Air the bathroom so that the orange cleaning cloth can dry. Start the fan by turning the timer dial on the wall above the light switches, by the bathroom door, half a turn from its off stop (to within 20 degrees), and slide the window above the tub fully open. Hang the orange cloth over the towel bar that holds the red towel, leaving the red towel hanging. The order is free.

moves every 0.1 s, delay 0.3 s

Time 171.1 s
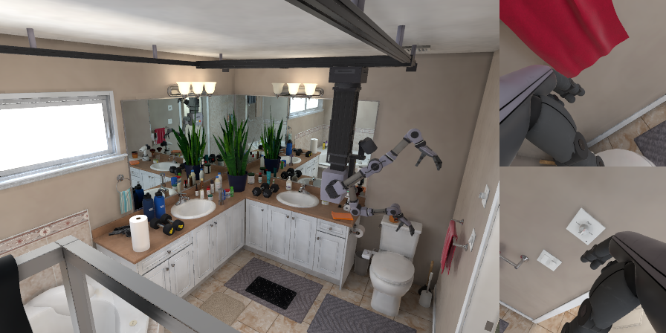C516 R786621684500600500584500446096t515488623i526605624m505606625r484606622l460602603e722634725 L839803795500600500416500554096t515512623i526395624m505394625r484394622l460398603e747773840

hold
R502501498499501499500t500503501i500497501m500496500r500496500l501497501 L501496498500501499500
R505502495497503498500t500507501i499493501m500493500r501493500l501495503 L503490494499502498500
R509508488495506495500t500510501i499490501m500490500r501491500l501493503 L506479488499503496500
R513514481492510491500t500510500i499490500m500490500r501490500l501495503 L509466482498505494500
R512526475491514487500t500510500i499491500m500489500r501490500l501495502 L510455477498507491500
R507535472491516485500t500510500i499491500m500489500r501490500l501494502 L511447476498508490500
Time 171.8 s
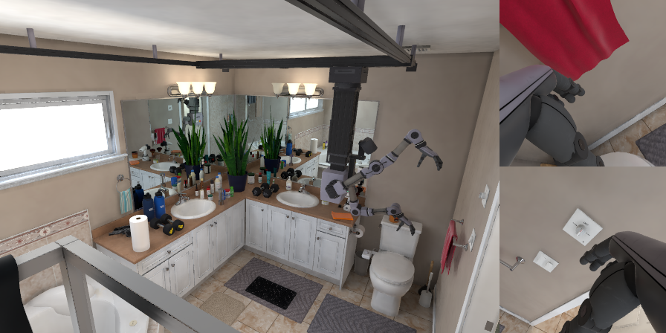C516 R787622682502600497583496444091t515493624i525599626m505601625r484600622l461598605e724636724 L839801793502600499417502555096t515512623i526395624m505394625r484394622l460398603e747773839

R499545471493517486500t500509500i500497500m500498500r501494500l502493502 L510444476498508489500
R490553473496517488500t500501500i500501500m500499500r500499500l501494502 L510439476498508488500
R482558477499517491500t500502500i500499500m500497500r500498500l501496501 L509438477498509487500
R477561480501516494500t500505500m500498500 L508436478498509486500
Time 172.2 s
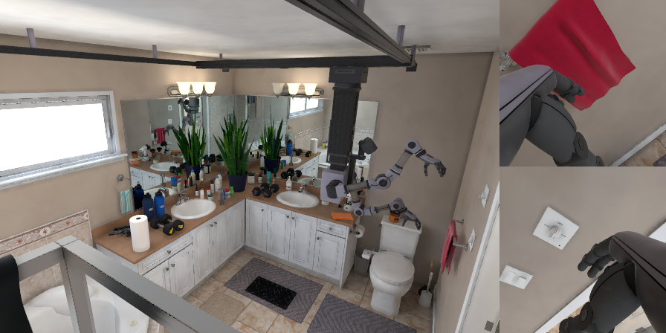C516 R792633671520597483567474430066t515506624i524587626m505587625r486588622l463590608e737660718 L844781784515599496424514563096t515512623i526395624m505394625r484394622l460398603e752771832

R475559484501514496500t501520498i499491499m500496499 L506436481499508486500
R472559485502514497500t500499500i500500499m500499500 L505434482499508486500
R470558487502514498500i500500499 L504433483500508485500
R469556490502513500500i500502500 L503436485501508485500
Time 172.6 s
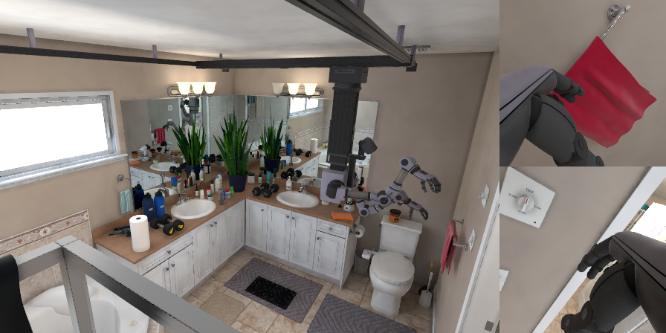C516 R785657661527593476545465418059t515512624i524586626m505585625r486585622l464585610e742691716 L849755774533594490436530571096t515512623i526395624m505394625r484394622l460398603e759766821

R467556492502512501500 L501435486501508485500
R465556493502512501500t500499500 L500434487501508484500
R465554494501512501500 L499435488502507484500
R463553495500512502500 L499435489503507484500
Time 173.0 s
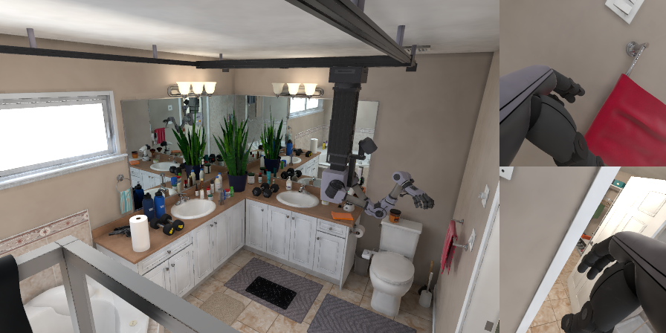C516 R772681656526593472527466410060t515510624i524584625m505585625r486585622l464585610e738716716 L851726767551585486453541578096t515512623i526395624m505394625r484394622l460398603e766757810

R461552496500511503500 L498434490504507483500
R460551498500510504500 L497434490504506483500
R458550500499510505500 L496434490504506483500
R457548502498509506500 L496434491505506483500
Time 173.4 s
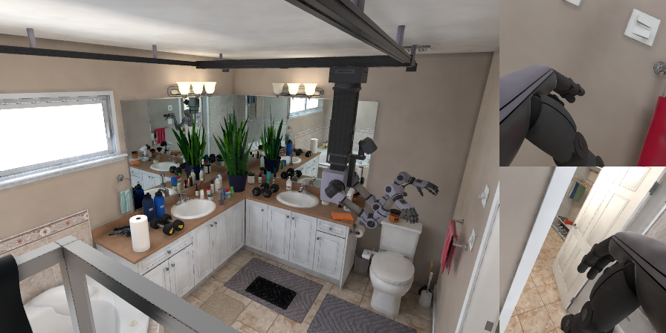C516 R756704654520593469511466406060t515509624i524584625m505585625r486585622l464585610e728738719 L851697762568571482473547584096t515512623i526395624m505394625r484394622l460398603e774744799

R458545503499508507500 L495434491506505482500
R463539503499507507500 L495435492507505483500
R469532502499505506500 L494433492508505482500
R479521502499503504500 L493433492508504482500
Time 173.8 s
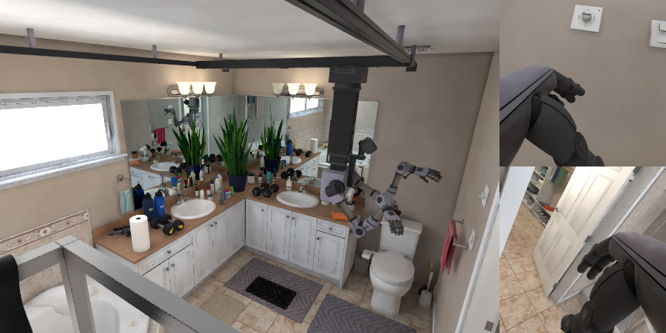C516 R738725654509593465501465406060t515509624i524584625m505585625r486585622l464585610e712757723 L850669758582554480492545589096t515512623i526395624m505394625r484394622l460398603e780727790

R488511501499502503500 L492435492508503482500
L492434493509503482500
R499501501 L492435493510503483500
L492435493511502483500
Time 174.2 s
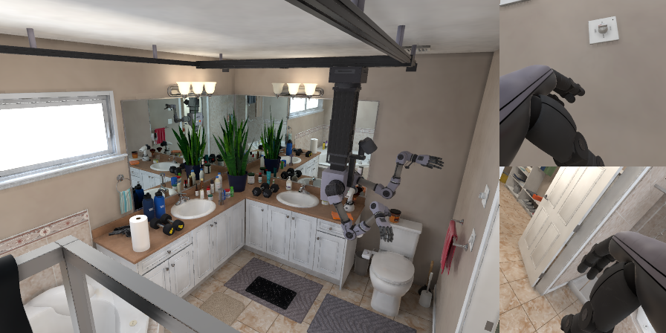C516 R726736655500593463498463407060t515509624i524584625m505585625r486585622l464585610e697767727 L848640754592534480508534594096t515512623i526395624m505394625r484394622l460398603e784707785

R500500500 L491436495511502483500
L492443496511501485500
L493454498509501488500
L495470498506501492500
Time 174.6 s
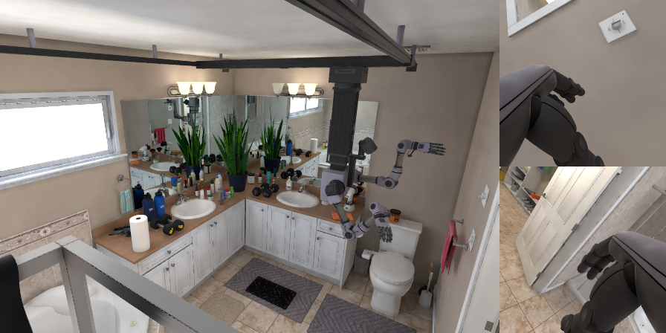C516 R725737655499593463497463407060t515509624i524584625m505585625r486585622l464585610e695768728 L845611751597513480518515597096t515512623i526395624m505394625r484394622l460398603e784685783

L497483499503500495500
L499493500
hold
hold
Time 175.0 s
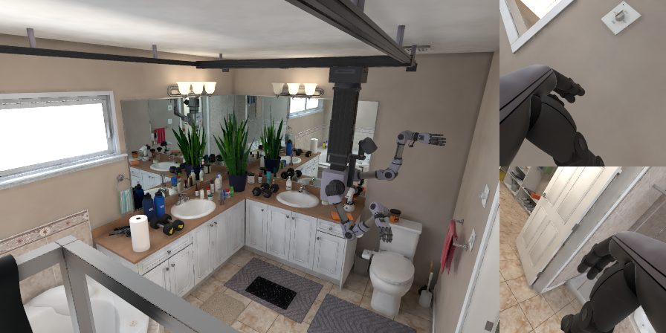C516 R725737655499593463497463407060t515509624i524584625m505585625r486585622l464585610e695768728 L842594750598501480520500598096t515512623i526395624m505394625r484394622l460398603e782668785

hold
B498499502
B492497509
B483492520
B473487532
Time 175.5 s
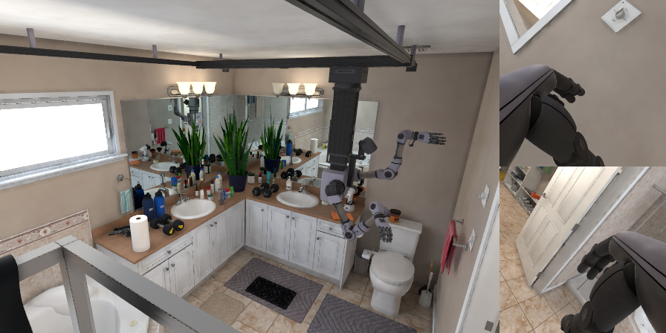C516 R725737655499593463497463407060t515509624i524584625m505585625r486585622l464585610e695768728 L842593750598500480520500598096t515512623i526395624m505394625r484394622l460398603e782666785

B464483542
B456479552
B449475560
B445472566
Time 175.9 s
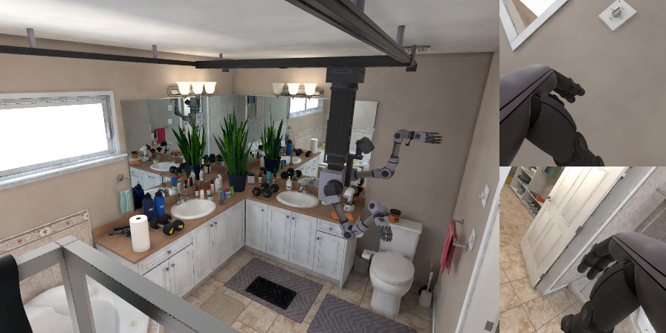C516 R726737658501593463502463407060t515509624i524584625m505585625r486585622l464585610e692768729 L838593760599500485515500599096t515512623i526395624m505394625r484394622l460398603e775667791

B441470571
B440469572
B439469573
B440470572
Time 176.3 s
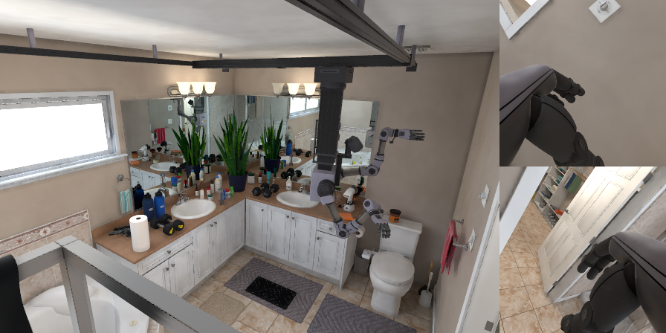C516 R727737670507593464518463409060t515509624i524584625m505585625r486585622l464585610e681768734 L819593789600500503497500600096t515512623i526395624m505394625r484394622l460398603e753667809

B442471569
B445472566
B452476558
B458480550
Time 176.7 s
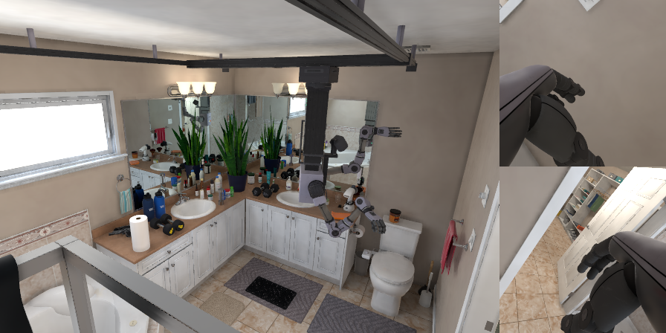C516 R724737683514593466537463415060t515509624i524584625m505585625r486585622l464585610e667768737 L790593819597500524476500597096t515512623i526395624m505394625r484394622l460398603e721667825

B465483541
B474488530
B484493519
B493498509
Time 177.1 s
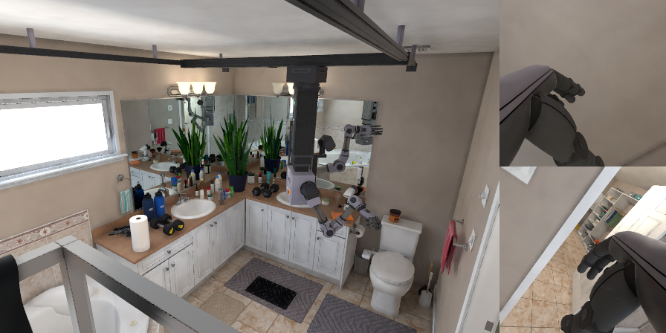C516 R721737694520593469552463423060t515509624i524584625m505585625r486585622l464585610e654768737 L761593840591500541459500591096t515512623i526395624m505394625r484394622l460398603e692667833

B494501507
B487504515
B476506527
B464509539
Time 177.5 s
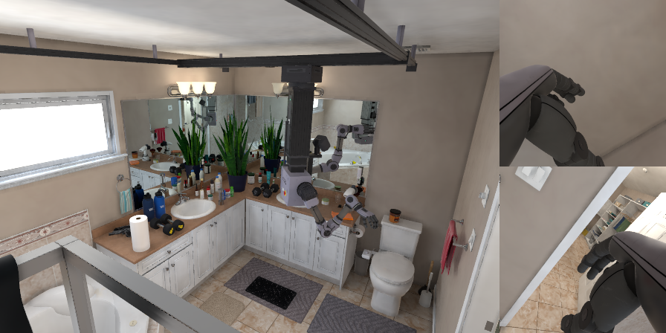C516 R719737698522593470556463426060t515509624i524584625m505585625r486585622l464585610e650768736 L750593846589500546454500589096t515512623i526395624m505394625r484394622l460398603e681667835

B454510549
B446512558
B441513564
B437513570
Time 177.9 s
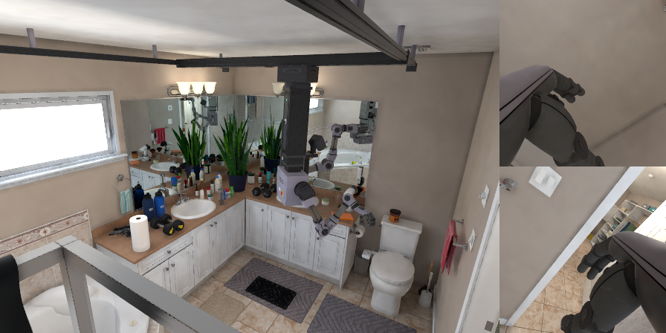C516 R716737708524593472561463430060t515509624i524584625m505585625r486585622l464585610e644768741 L736593858585500553447500585096t515512623i526395624m505394625r484394622l460398603e668667842

B433513574
B432514574
B432514574
B435514571
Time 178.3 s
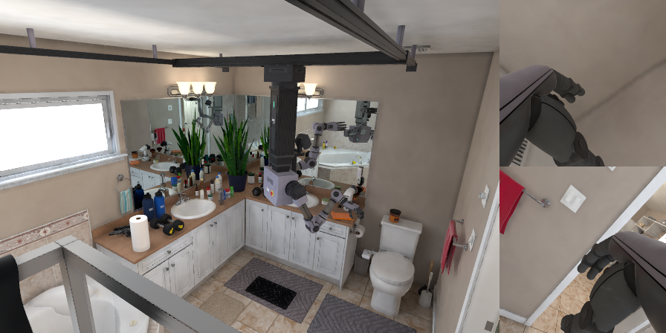C516 R703737734529593477573463443060t515509624i524584625m505585625r486585622l464585610e626768753 L695593885574500567433500574096t515512623i526395624m505394625r484394622l460398603e631667856

B440513566
B444512562
B451511555
B459509545
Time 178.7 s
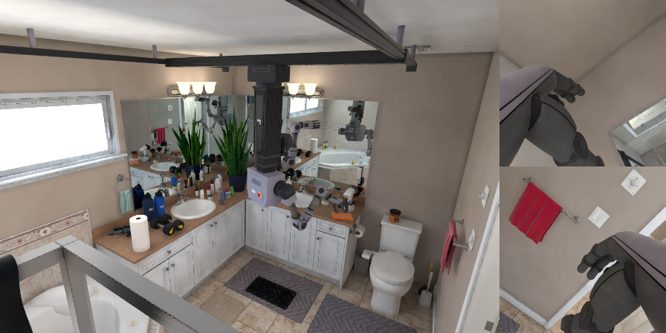C516 R682737759533593483584463460060t515509624i524584625m505585625r486585622l464585610e603768762 L642593905558500582418500558096t515512623i526395624m505394625r484394622l460398603e586667864

B470507533
B480505523
B491503511
B496504506
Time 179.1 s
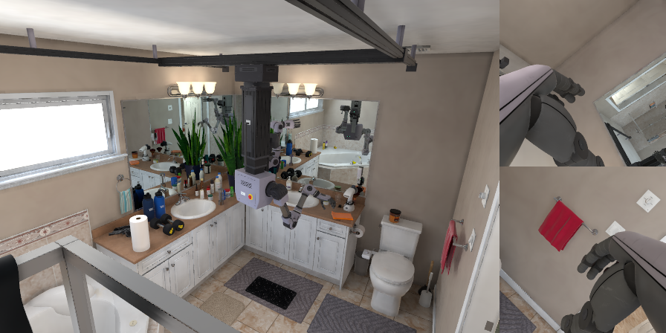C516 R663737776535593489589463474060t515509624i524584625m505585625r486585622l464585610e585768765 L600593913544500590410500544096t515512623i526395624m505394625r484394622l460398603e551667863

B494509511
B487518523
B479527536
B473534546
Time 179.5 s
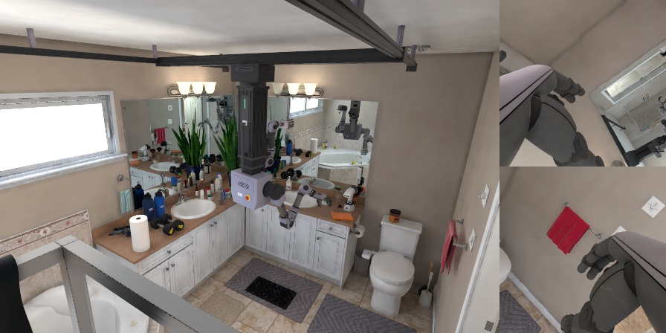C516 R658737780536593491590463478060t515509624i524584625m505585625r486585622l464585610e580768766 L588593914539500592408500539096t515512623i526395624m505394625r484394622l460398603e542667862

B468540554
B463545561
B459549567
B457552571
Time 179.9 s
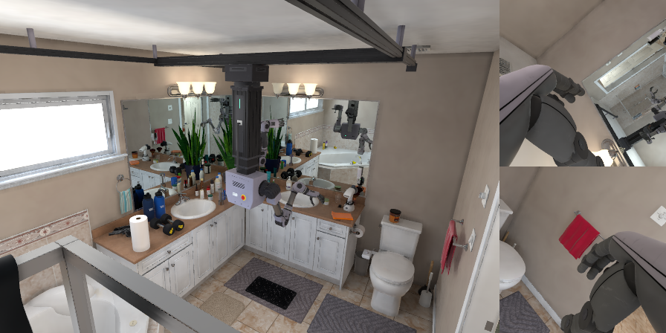C516 R643737796537593495592463487060t515509624i524584625m505585625r486585622l464585610e567768774 L561593923530500595405500530096t515512623i526395624m505394625r484394622l460398603e520667866

B456554574
B457553572
B456553573
B459550569
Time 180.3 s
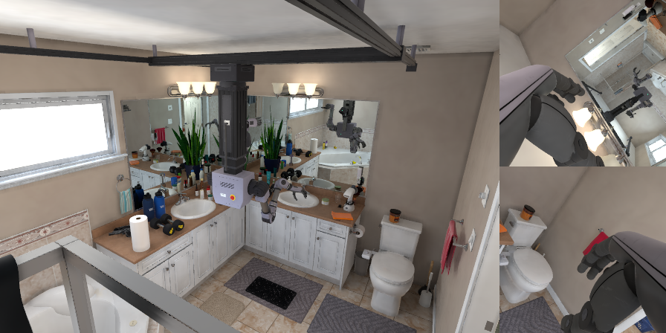C516 R609737823537593501593463505060t515509624i524584625m505585625r486585622l464585610e539768787 L504593931512500599401500512096t515512623i526395624m505394625r484394622l460398603e475667868

B463546563
B467542556
B472536548
B478528538
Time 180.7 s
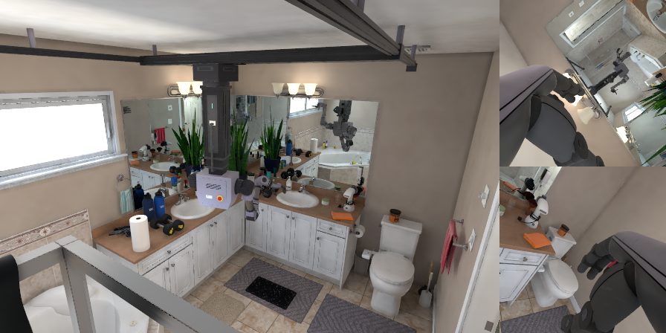C516 R567737844536593509590463524060t515509624i524584625m505585625r486585622l464585610e506768795 L442593929491500600400500491096t515512623i526395624m505394625r484394622l460398603e426667861

B485520527
B492511515
B497506507
B500508508
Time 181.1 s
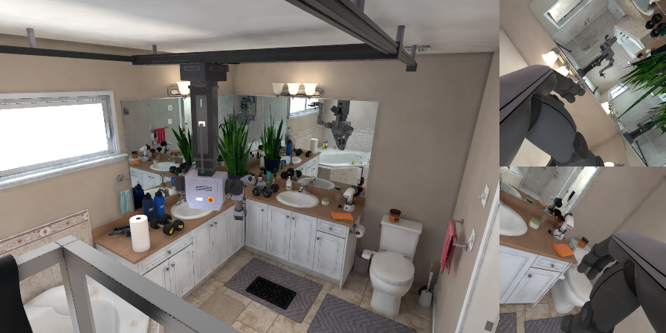C516 R535737854534593514585463537060t515509624i524584625m505585625r486585622l464585610e482768796 L399593919476500597403500476096t515512623i526395624m505394625r484394622l460398603e394667850

B501517518
B501529531
B501540542
B500549552
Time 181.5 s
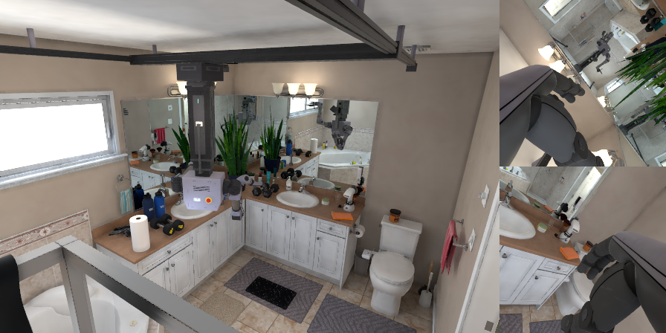C516 R528737856534593516584463540060t515509624i524584625m505585625r486585622l464585610e477768796 L390593917473500596404500473096t515512623i526395624m505394625r484394622l460398603e386667847

B500555559
B500561565
B499566571
B499568573
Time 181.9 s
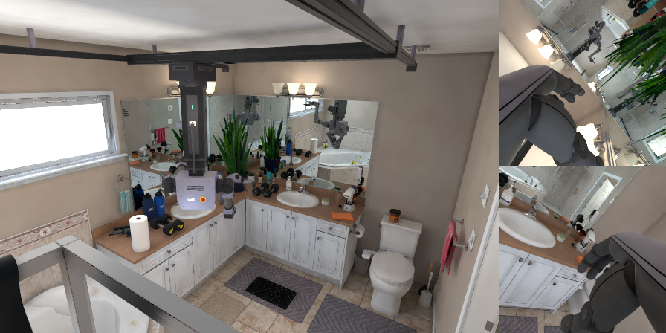C516 R500737870531593519579463549060t515509624i524584625m505585625r486585622l464585610e456768804 L355593914462500592408500462096t515512623i526395624m505394625r484394622l460398603e360667844

B499569574
B499569574
B499565570
B500561566
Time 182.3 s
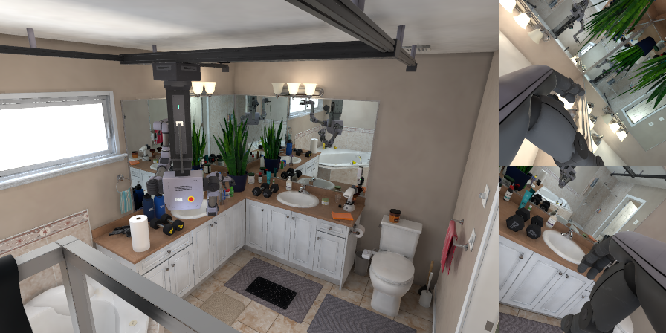C516 R448737885527593525567463564060t515509624i524584625m505585625r486585622l464585610e417768812 L297593899444500583417500444096t515512623i526395624m505394625r484394622l460398603e316667832

B500555560
B500546550
B500538541
B501528530
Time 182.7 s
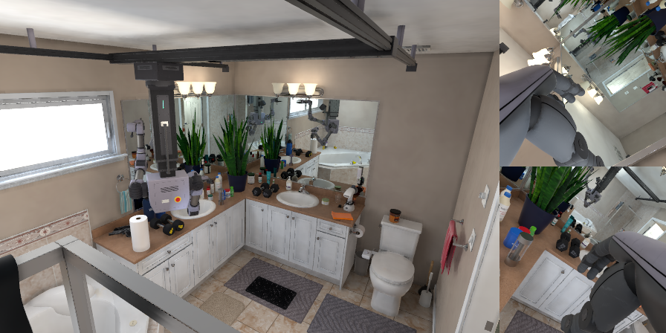C516 R391737889521593530552463577060t515509624i524584625m505585625r486585622l464585610e377768812 L241593872428500569431500428096t515512623i526395624m505394625r484394622l460398603e273667811

B501518520
hold
hold
hold
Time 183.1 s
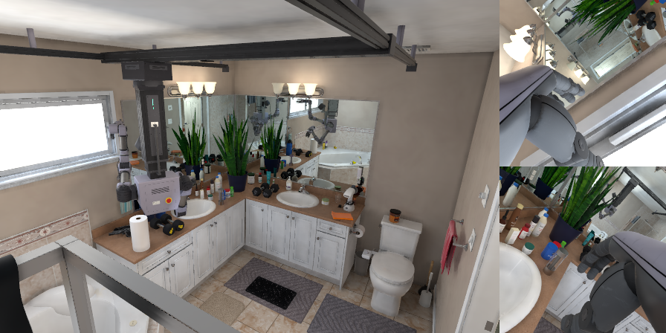C516 R357737886517593533542463583060t515509624i524584625m505585625r486585622l464585610e353768808 L210593850420500560440500420096t515512623i526395624m505394625r484394622l460398603e250667793

hold
hold
hold
L494504505
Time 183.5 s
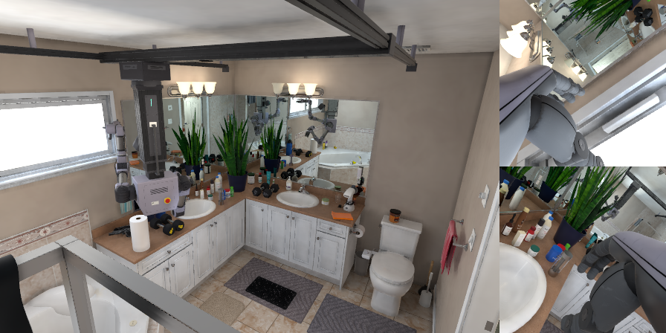C516 R354737886517593533541463583060t515509624i524584625m505585625r486585622l464585610e351768807 L208593848419500559441500419096t515512623i526395624m505394625r484394622l460398603e248667791

L487509511
L478514517
L474517520
L470519523500501500500
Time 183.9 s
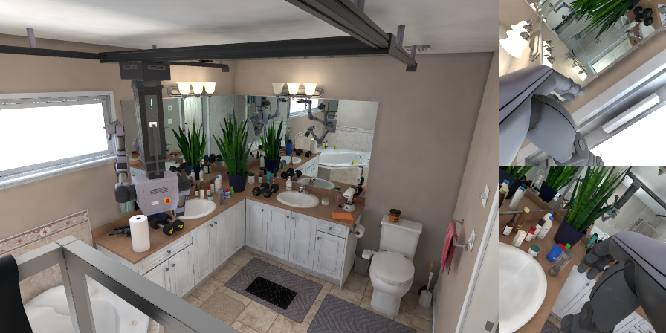C516 R354737886516593533541463583060t515509624i524584625m505585625r486585622l464585610e351768807 L207593848419500559441500419096t515512623i526395624m505394625r484394622l460398603e248667791

L472518522
L474513519
L478509517
L481504513
